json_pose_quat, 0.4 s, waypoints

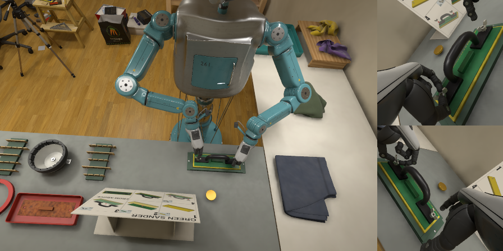R 434 -58 930, 0 0 -100, 96 28 0, 55, tips 15 -1 124, 15 94 126, 7 44 74. L 467 149 890, -2 2 -100, -93 36 2, 2, tips 18 -34 106, 22 -57 109, 6 -45 63. Base. Camera 872 -133 1857, -52 3 -85, -4 100 6
{"right": {"position": [0.434, -0.058, 0.930], "rotation": [0.000, -0.598, -0.801, -0.002], "gripper": 0.055, "thumb": [0.015, -0.001, 0.124], "index": [0.015, 0.094, 0.126], "middle": [0.007, 0.044, 0.074]}, "left": {"position": [0.467, 0.149, 0.890], "rotation": [0.000, 0.564, -0.826, -0.014], "gripper": 0.002, "thumb": [0.018, -0.034, 0.106], "index": [0.022, -0.057, 0.109], "middle": [0.006, -0.045, 0.063]}, "base": [0.000, 0.000, 0.000]}

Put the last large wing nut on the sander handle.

{"right": {"thumb": [0.016, -0.001, 0.124]}, "left": {"position": [0.469, 0.152, 0.888], "rotation": [0.052, 0.661, -0.748, 0.034], "gripper": 0.000, "thumb": [0.019, -0.042, 0.102], "index": [0.021, -0.045, 0.100], "middle": [0.006, -0.045, 0.062]}}
